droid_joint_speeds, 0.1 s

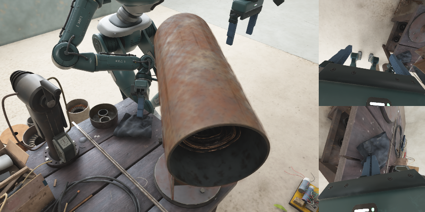R joints 27 51 -76 118 -9 -103 27, 378 -320 28, 54 -60 -59, 39 -44 81, 2. L joints 84 -4 -54 54 62 -115 50, 547 -11 313, 0 0 -100, 0 -100 0, 110. Torso joints 246. Camera 920 -744 668, -54 53 -66, 69 73 2

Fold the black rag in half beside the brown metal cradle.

[0.00, 0.00, 0.01, 0.08, 0.00, -0.07, -0.02, 1.00, 0.00, 0.00, 0.00, 0.00, 0.00, 0.00, 0.00, 0.00, 0.000]
